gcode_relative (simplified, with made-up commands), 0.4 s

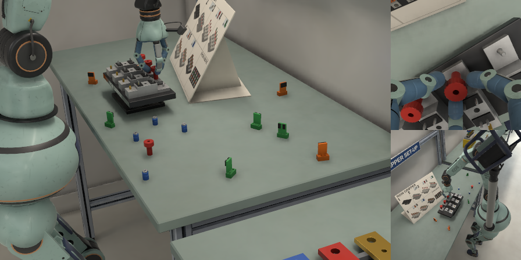R 350 74 109, 0 0 -100, -89 -46 0, 29, tips 0 -23 146, 20 11 146, -19 11 147. Base. Camera -180 -1578 724, 33 84 -43, 92 -39 -6

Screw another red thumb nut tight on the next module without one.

G91 G1 X0.0 Y0.0 Z0.0 A0.0 B0.0 C15.5 S32.3
